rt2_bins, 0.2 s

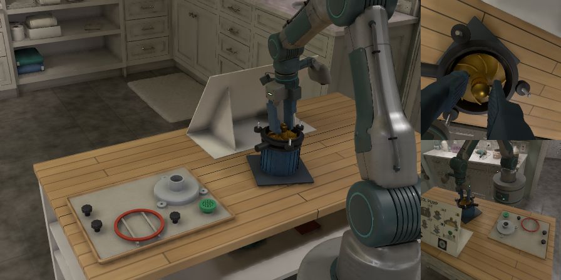R 571 -121 153, 2 -14 -99, 16 -98 14, 33. Camera -511 624 805, 80 -37 -48, -41 -91 2

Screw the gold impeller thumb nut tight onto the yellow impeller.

0 134 130 129 128 128 215 161
